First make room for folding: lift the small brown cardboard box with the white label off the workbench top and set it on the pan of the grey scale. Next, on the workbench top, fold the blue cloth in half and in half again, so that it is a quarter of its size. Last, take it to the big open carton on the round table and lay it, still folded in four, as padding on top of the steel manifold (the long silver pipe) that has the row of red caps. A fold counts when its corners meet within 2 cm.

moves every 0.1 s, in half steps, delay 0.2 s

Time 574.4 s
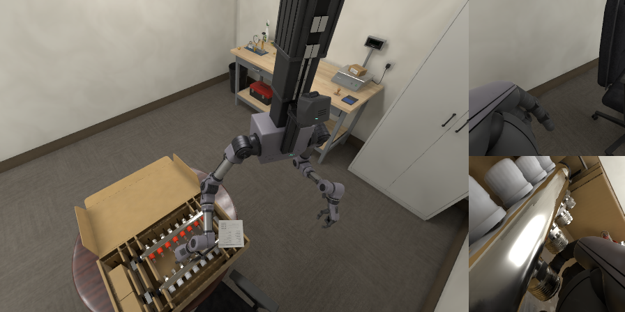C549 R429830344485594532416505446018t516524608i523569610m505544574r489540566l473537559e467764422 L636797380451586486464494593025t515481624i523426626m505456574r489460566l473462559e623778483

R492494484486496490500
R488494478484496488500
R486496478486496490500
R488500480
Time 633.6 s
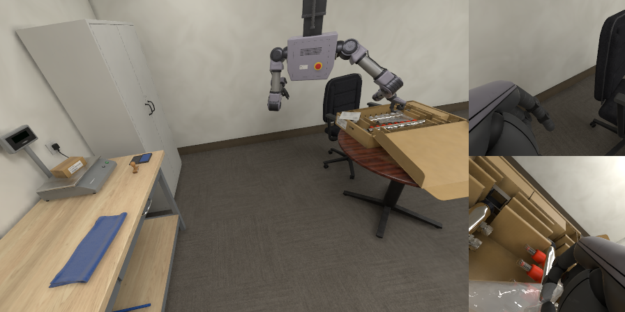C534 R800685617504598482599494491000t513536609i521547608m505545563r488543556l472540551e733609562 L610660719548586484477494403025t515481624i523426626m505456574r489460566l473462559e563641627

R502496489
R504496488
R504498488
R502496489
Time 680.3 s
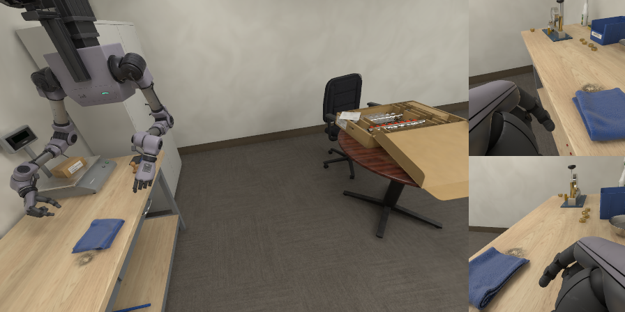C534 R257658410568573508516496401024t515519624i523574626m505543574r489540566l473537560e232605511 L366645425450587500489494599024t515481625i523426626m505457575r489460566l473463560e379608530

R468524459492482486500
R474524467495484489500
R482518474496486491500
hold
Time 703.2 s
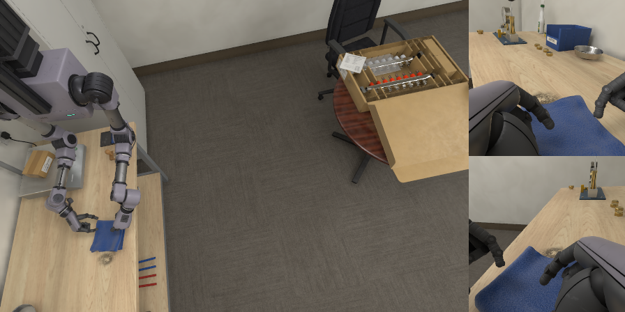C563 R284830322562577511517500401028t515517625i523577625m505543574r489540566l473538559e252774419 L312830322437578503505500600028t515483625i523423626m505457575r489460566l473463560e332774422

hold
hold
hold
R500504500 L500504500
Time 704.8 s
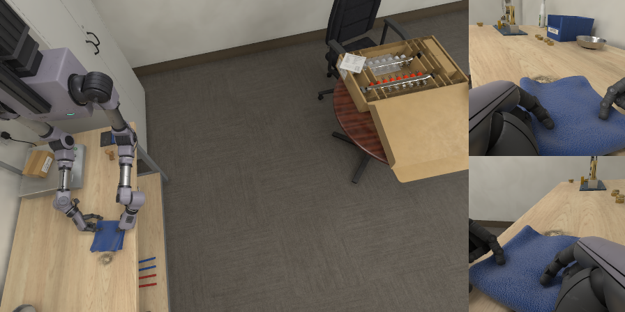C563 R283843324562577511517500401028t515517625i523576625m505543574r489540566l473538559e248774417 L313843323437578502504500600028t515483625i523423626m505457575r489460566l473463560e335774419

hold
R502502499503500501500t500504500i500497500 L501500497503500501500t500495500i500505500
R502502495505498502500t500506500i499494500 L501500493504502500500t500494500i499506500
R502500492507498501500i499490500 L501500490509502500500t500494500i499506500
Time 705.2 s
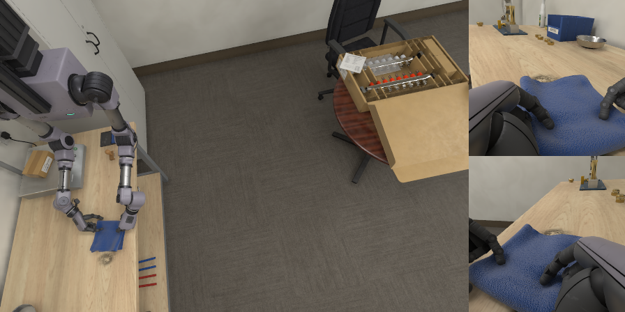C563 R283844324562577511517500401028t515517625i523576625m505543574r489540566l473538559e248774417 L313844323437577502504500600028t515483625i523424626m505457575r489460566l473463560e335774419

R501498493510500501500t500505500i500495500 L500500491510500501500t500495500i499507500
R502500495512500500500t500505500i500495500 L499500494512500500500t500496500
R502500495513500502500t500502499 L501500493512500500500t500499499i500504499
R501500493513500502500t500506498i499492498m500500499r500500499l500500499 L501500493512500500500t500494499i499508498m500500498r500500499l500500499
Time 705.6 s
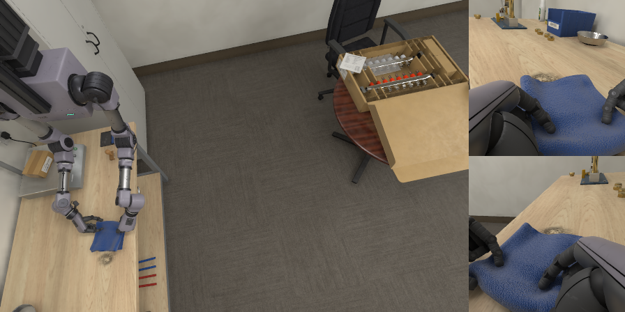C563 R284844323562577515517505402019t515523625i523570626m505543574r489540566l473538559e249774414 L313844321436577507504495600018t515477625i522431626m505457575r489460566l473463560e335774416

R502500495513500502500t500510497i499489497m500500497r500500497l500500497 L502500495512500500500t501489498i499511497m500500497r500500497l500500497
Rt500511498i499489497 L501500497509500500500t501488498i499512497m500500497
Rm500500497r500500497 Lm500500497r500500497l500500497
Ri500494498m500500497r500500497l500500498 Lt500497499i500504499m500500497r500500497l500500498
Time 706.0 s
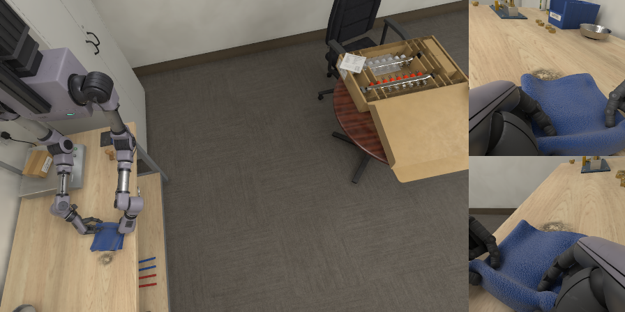C563 R284843321561576522517514403007t515531623i522562624m505544572r489540564l473538557e249774410 L313843320436576513505486599006t516469623i522439624m505457572r489460564l473462558e335773412

Ri499496499m500500497l500500498 Lt499500500i500501500m500500497l500500498
Rt500501500i500498500m500500497r500500497l500500498 Lt499501500i500500501m500500497r500500497l500500498
Rt500500501m500500497r500501497l500501498 Lr500499498l500499499
Rt500505499i499494499m500500497 Lt500495499i500505499m500499498l500499499
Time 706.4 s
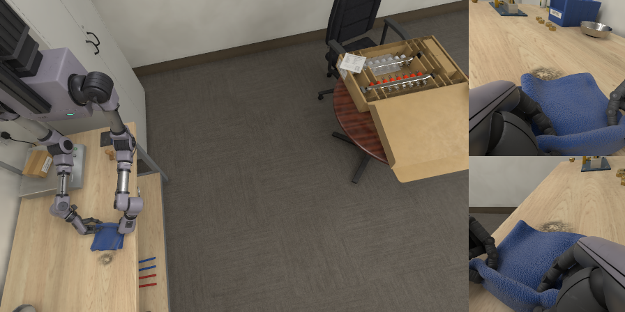C563 R284843321561576522517514403003t515533623i522560624m505544568r489540561l473538555e249774410 L313844320436576514505486599003t516467623i521441624m505457569r489460561l473462555e335773411

Rt500508498i499492498m500500497r500501498l500501498 Lt500491498i499508497m500499498r500499499l500499499
Ri499491498m500501498r500501498 Li499508497m500500497r500499498l500499498
Rt500508498m500501498l500501498 Lt500492498m500500497
Ri499492497r500501499 Lm500499498r500499498l500499498
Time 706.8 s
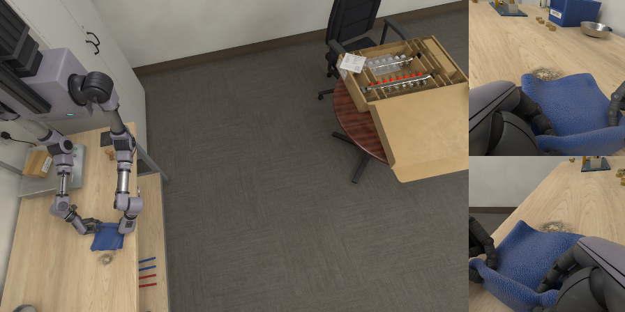C563 R284843321561576522517514403002t515534623i521559624m505544565r488541557l473539553e249774410 L313844320436576514505486599001t515466623i521443624m505456566r488459559l473461554e335773412

Rt500508498i499492497l500501499
Ri499491497 L500500500m500499499r500499499l500499499
R501478490496500497500 L501478490494500501500i500508497
R501444474488498495500t500508497 L502446476488500502500
R501420461484498495500t500509497 L503424464483502503500
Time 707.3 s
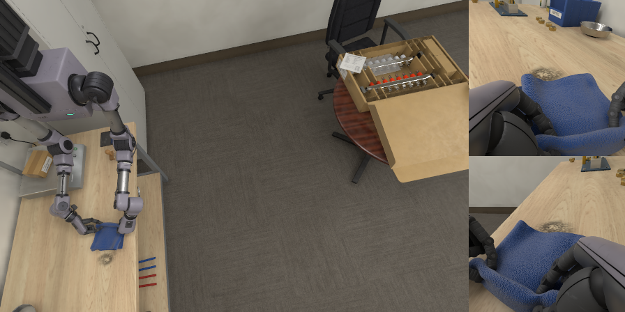C563 R284843321561576522517514403001t515535623i521557625m505545563r488543556l472540551e249774410 L313843320436576514505486599001t515465623i521443624m505455563r488457556l472460551e335773411

R503416457482498496500 L502420460482502501500
R504420450481498495500 L504422454482502501500
R504426445483498494500 L504428450482502501500
R504438434484500495500 L504436438483502503500t501493498
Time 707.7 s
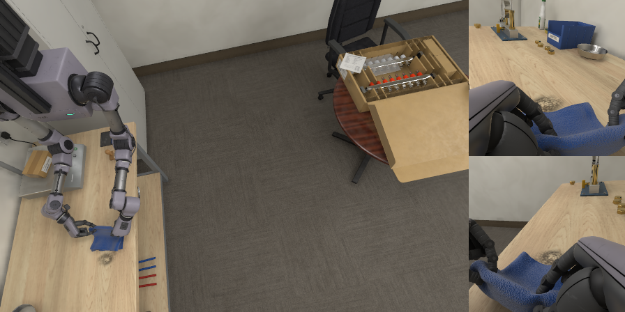C563 R284828314563576514519502402001t515535623i521557625m505545563r488543556l472540551e250774410 L313829312436576505505498600001t515465623i521443624m505455563r488457556l472460551e334773412

R505448424485500497500 L506446430483500503500
R507460418486500499500t501508498 L508458424484500500500
R506466414486500499500 L507464418486500499500
R507470411486500499500 L506468416486500499500
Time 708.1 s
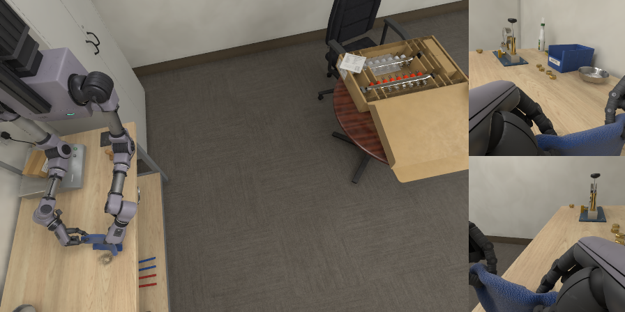C563 R285816299565576506519491402001t515535623i521557625m505545563r488543556l472540551e250772402 L314816299435576497506509599001t516465623i521443624m505455563r488457556l472460551e335772406

R508472413487500498500 L508470417486500499500
R506472414487500498500t500508498i499491497 L507472418486500499500
R506474414486500499500 L506470416486500499500
R507472411486500499500 L506472416486498499500
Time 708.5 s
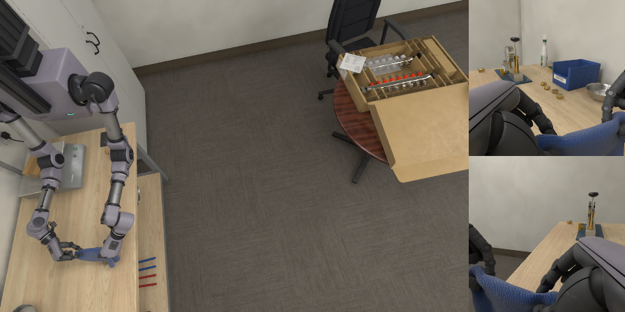C563 R287810281566575499520482404000t516536623i521557625m505545563r488543556l472540551e249768387 L315810282435576490507519598001t516465623i521443624m505455563r488457556l472460551e338768392

R507474415487502501500t500509497i499490496 L508472420486498499500
R504480438491502500500t501509497 L506480441
R502490471 L505488472
L499500498
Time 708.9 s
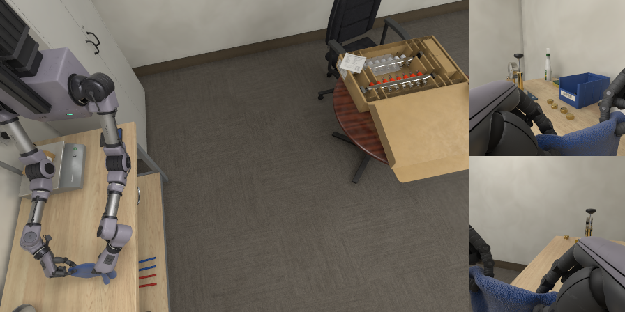C563 R288804263566575492519472406000t515536623i521557625m505545563r488543556l472540551e248759370 L317804265436574482506529596001t516465623i521443624m505455563r488457556l472460551e341759377

hold
hold
R500500500498500501500
hold
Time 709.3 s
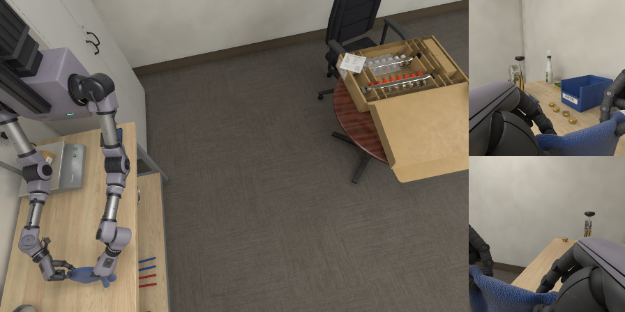C563 R288804261566574491519472406000t516536623i521557625m505545563r488543556l472540551e248757367 L317804263436575482506529596001t516465623i521443624m505455563r488457556l472460551e342757373

L499502498
hold
hold
hold
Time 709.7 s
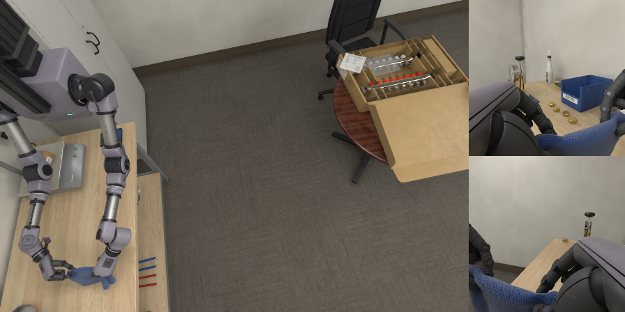C563 R288804262566575491519471406000t516536623i521557625m505545563r488543556l472540551e248757367 L317804263436575482506529596001t516465623i521443624m505455563r488457556l472460551e342757373

hold
hold
hold
hold
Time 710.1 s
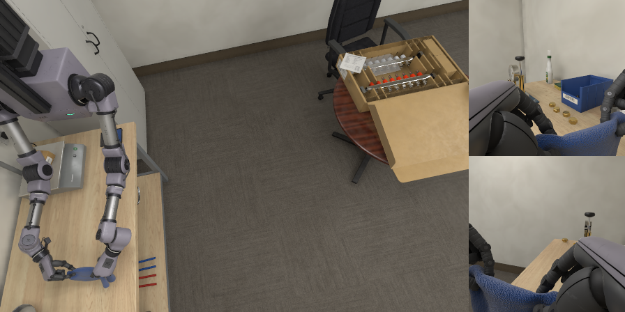C563 R288804262566575491519471406000t516536623i521557625m505545563r488543556l472540551e248757367 L317804263436575482506529596001t516465623i521443624m505455563r488457556l472460551e342757373

hold
hold
hold
hold
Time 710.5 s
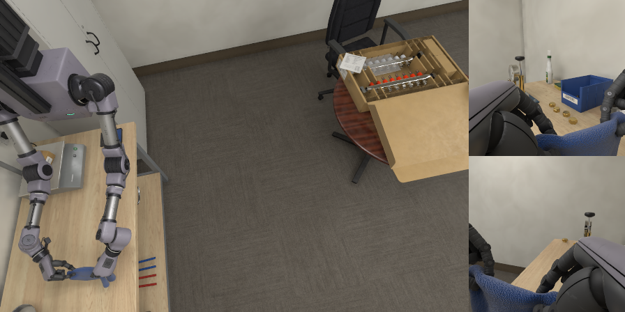C563 R288804262566575491519471406000t516536623i521557625m505545563r488543556l472540551e248757367 L317804263436575482506529596001t516465623i521443624m505455563r488457556l472460551e342757373

hold
hold
hold
hold
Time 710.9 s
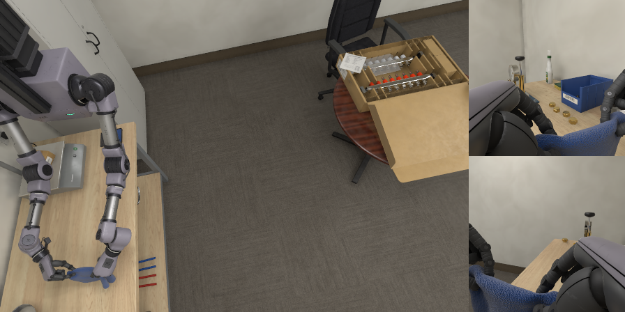C563 R288804262566575491519471406000t516536623i521557625m505545563r488543556l472540551e248757367 L317804263436575482506529596001t516465623i521443624m505455563r488457556l472460551e342757373

hold
hold
hold
hold
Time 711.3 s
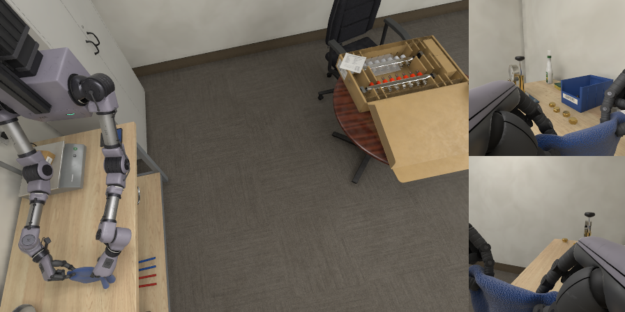C563 R288804262566575491519471406000t516536623i521557625m505545563r488543556l472540551e248757367 L317804263436575482506529596001t516465623i521443624m505455563r488457556l472460551e342757373

hold
hold
hold
hold
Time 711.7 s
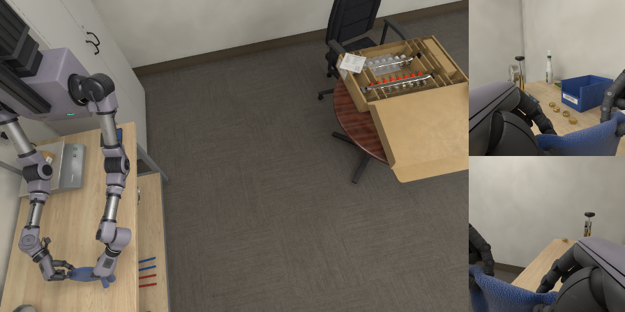C563 R288804262566575491519471406000t516536623i521557625m505545563r488543556l472540551e248757367 L317804263436575482506529596001t516465623i521443624m505455563r488457556l472460551e342757373

hold
hold
hold
hold
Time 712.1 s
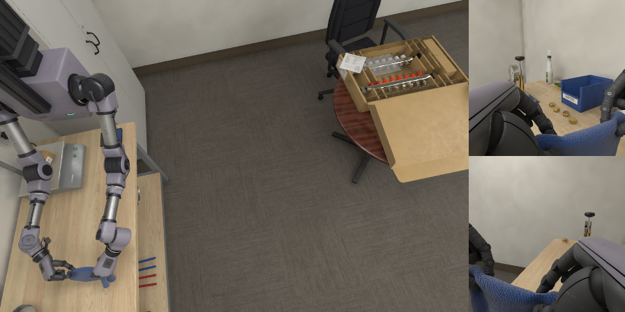C563 R288804262566575491519471406000t516536623i521557625m505545563r488543556l472540551e248757367 L317804263436575482506529596001t516465623i521443624m505455563r488457556l472460551e342757373

hold
hold
hold
hold
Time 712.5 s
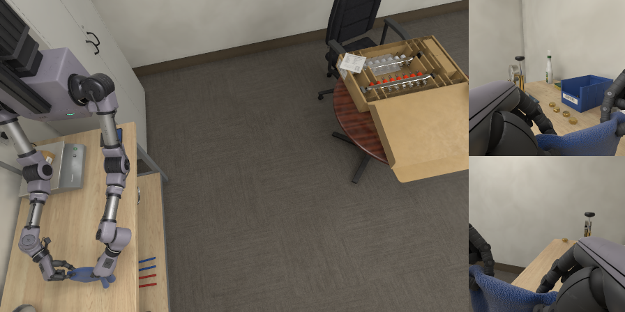C563 R288804262566575491519471406000t516536623i521557625m505545563r488543556l472540551e248757367 L317804263436575482506529596001t516465623i521443624m505455563r488457556l472460551e342757373

R498518522497500499500 L498516524496500500500
R497534548495500498500 L498532549493500499500
R495542569495500498500 L496542571
R495532569 L496532571496500500500
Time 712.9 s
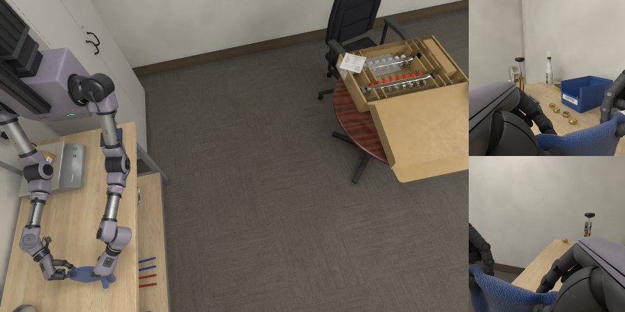C563 R288806264566574490519470406000t516536623i521557625m505545563r488543556l472540551e248758368 L316805265436574480506531595001t516465623i521443624m505455563r488457556l472460551e342758375

R495522565 L496522566
R496522571 L495524572
R496524574 L495526572
R495526569 L494526567
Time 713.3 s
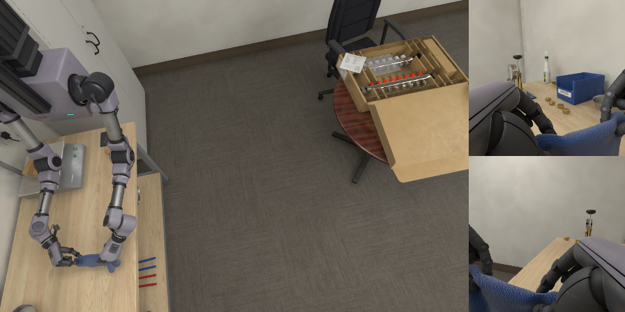C563 R287812278566574488519468407000t516536623i521557625m505545563r488543556l472540551e247766383 L316812280436574478506533594001t516465623i521443624m505455563r488457556l472460551e340767389

R495532565 L495530565
R496536562 L495536565
R496540558 L497542559503502501500
R496546558502498499500 L497546557
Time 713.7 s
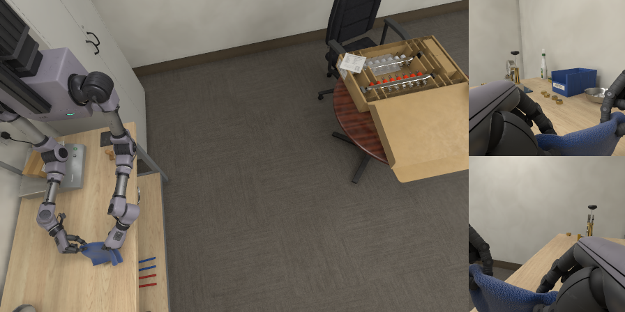C563 R286818292566574488519468407000t516536623i521557625m505545563r488543556l472540551e248772397 L315818294436574478506533594001t516465623i521443624m505455563r488457556l472460551e338772404

R496552555504498500500 L495550553503500501500
R497554552504500500500 L495554553505500502500
R496554550505500502500 L496556550507500501500
R497552548507500501500 L498552549507500501500
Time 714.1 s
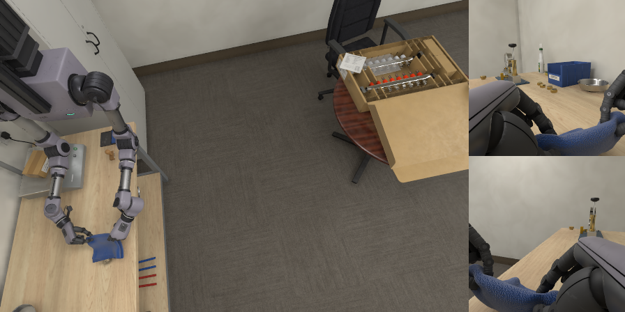C563 R286827304566574490519470407000t516536623i521557625m505545563r488543556l472540551e246774406 L314827306436574480506531595001t516465623i521443624m505455563r488457556l472460551e338774413

R496552550510500501500 L496550550510500501500
R495548553512500500500 L495548553512500500500
R497534548509500500500 L496534546
R497520536 L497520536
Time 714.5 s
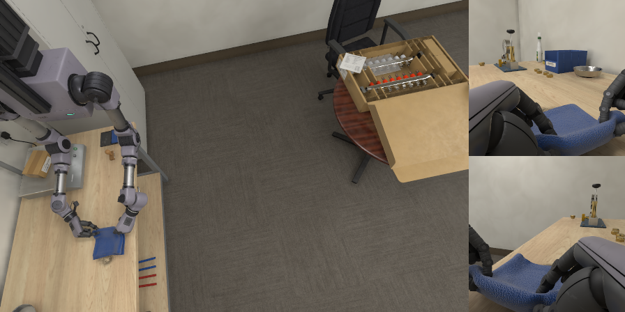C563 R285838314566575494519475405000t516536623i521557625m505545563r488543556l472540551e245774412 L313838316435575485506525597001t515465623i521443624m505455563r488457556l472460551e339775419

R497512527 L499510526
R497508520 L500508521
R498504513 L498504513
hold
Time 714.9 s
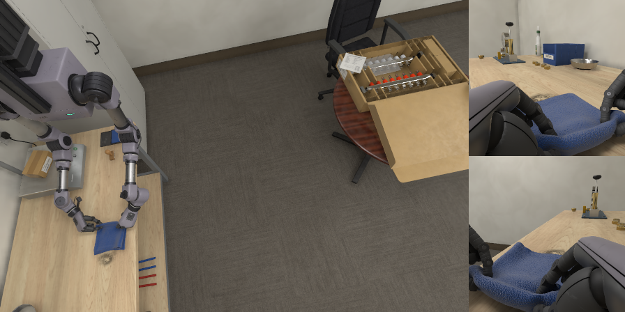C563 R285842321566575496519478404000t515536623i521557625m505545563r488543556l472540551e245775417 L313842323436575486506523597001t515465623i521443624m505455563r488457556l472460551e338775424

L500500500
hold
Ri499491497
Rt501503499i500496498m500500502r500499502l500500502 Lt500498499i500502499m500501502r500501502l500501501
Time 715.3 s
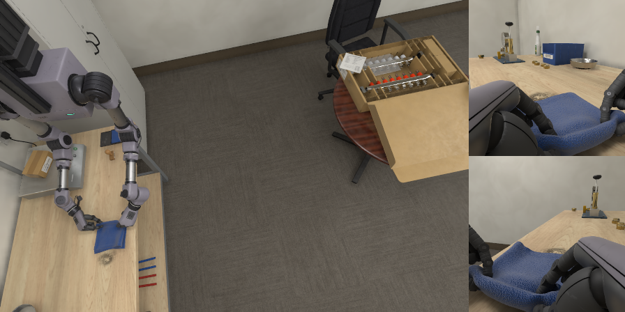C563 R284843322566575496519478404000t515536623i521557625m505545563r488543556l472540551e244775418 L313842324436575486506523597001t515465623i521443624m505455563r488457556l472460551e338775425

Rt500494500i501506500m500499507r500498506l501498505 Lt500506501i501493501m500502507r500501505l500501504
Rt500488501i501513501m500499509r500498508l501498506 Lt500512501i501487501m500500508r500503509l501503506
Rt500487501i501513501m500500506r500500507l500499505 Lt500512501i501487501m500501509l501502506
Ri501511501m500500505r500499505l500500504 Lr500501505l500501504
Rt500496500i501507500l500500503 Li500497500l500500503
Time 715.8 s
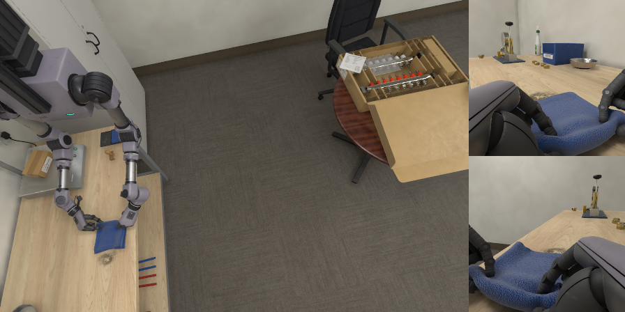C563 R284843322566575496519478404008t515530624i522562625m505543569r489541561l473538555e244775418 L313842324436575486506523597008t515470624i522437625m505456569r488459561l473461555e338775425

Ri500501500 Lt500501500m500500501
Ri500498500
hold
Rt500501500
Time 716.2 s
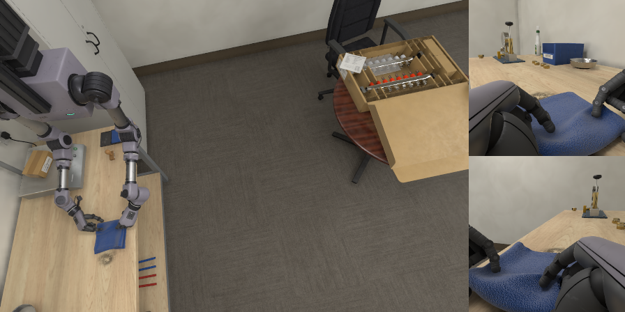C563 R284843322566575496519478404021t515522624i523573626m505543574r489540566l473538560e244775418 L313842324436575486506523597020t515478624i523429625m505457574r489460566l473463560e338775425

hold
hold
R473472513500498500500t500497500i500503500 L512480514t500503500i500497500
R442446523502496499500 L527458528503498501500
R414442519505492497500 L538448536508494498500
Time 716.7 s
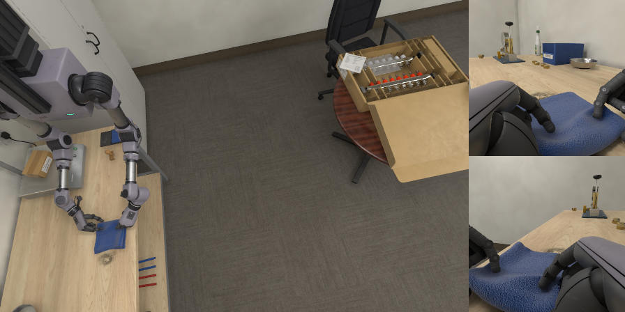C563 R284842322566575496519478404019t515523624i523571626m505543574r489540566l473538560e244775418 L313842324436575486506523597020t515478624i523429625m505457574r489460566l473463560e338775425

R406452500507486492500 L542448529511490496500
R400460481508484491500t500499500 L544450517514488492500
R394466475508482491500 L547450517517486493500
R399478467508482491500 L546454516518484492500
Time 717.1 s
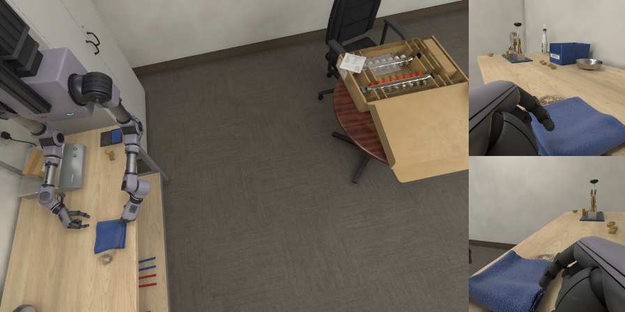C563 R267831325569573503525480405024t515520624i523573626m505543574r489540566l473538560e231775423 L321832331438577487502518598024t515481624i523426625m505457574r489460566l473463560e339775435

R400486458508482489500 L547454515518484492500
R406496443507486492500 L544456512518484492500
R415506438507486492500 L542458513517484490500
R435508445506490494500 L535466510514486492500
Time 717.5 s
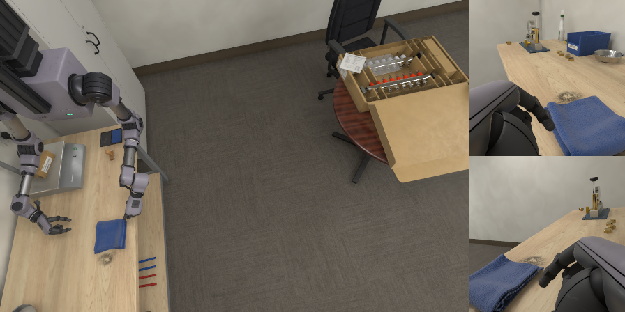C563 R247827318572567516536483408024t515519624i523573626m505543574r489540566l473538560e210771410 L331822334444582491492505600024t515481624i523426625m505457574r489460566l473463560e339774441

R449508455504492495500 L527472508511490496500
R461512467503494498500 L523478508510492497500
R463510468503494498500 L522480506509494495500
R473504476 L514486504505496497500
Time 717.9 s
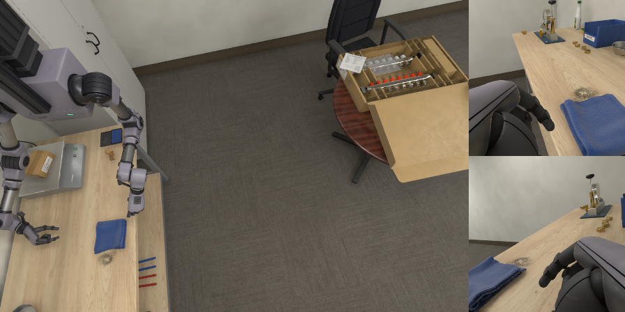C563 R234828308574563523541484410024t515519624i523574626m505543574r489540566l473538560e205764388 L338816336448585494482496598024t515481624i523426625m505457574r489460566l473463560e340774442

hold
R498506505501498502500
hold
hold
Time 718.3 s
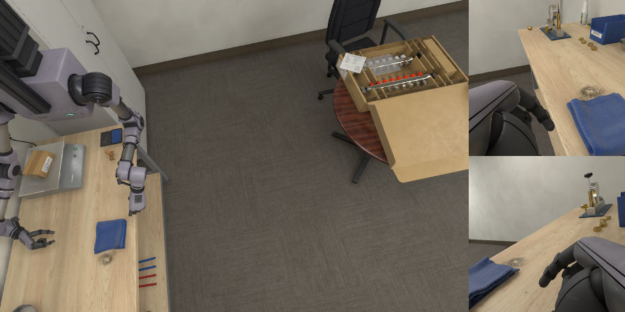C563 R230829304574563525543485411024t515519624i523574626m505543574r489540566l473538560e205756373 L340813337450586495480494598024t515481624i523426625m505457574r489460566l473463560e341774442

hold
hold
R518502508499504503500t500503500i500497500 L491506496498504501500t500497500i500501500
R538500518498508505500t500501500i500498500 L482512489495506503500t500495500i500504500
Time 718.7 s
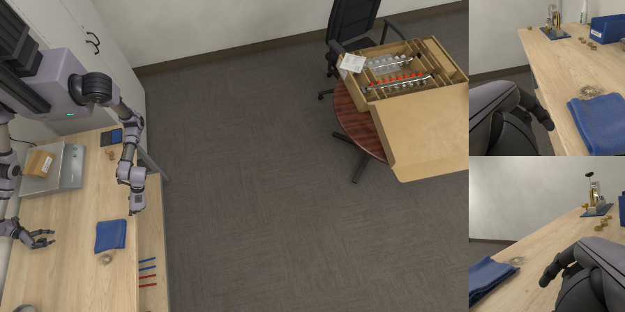C563 R230829304573563525543485411024t515519624i523574626m505543574r489540566l473538560e206755372 L340813337450586495480494598024t515481624i523426625m505457574r489460566l473463560e341774442

R551502529498508505500t500506499i499494499m500500499r500501499l500500499 L478516489494508506500
R558500529498510505500t500501500i500498500m500501500l500499500 L474518487492510507500i500503500
R572498533497514506500m500500501 L467522482490512506500t500497500i500502500m500500499l500500499
R586500543498516508500t500504500i500496499m500500499l500500499 L460528479486514508500t500501500i500499500m500499500
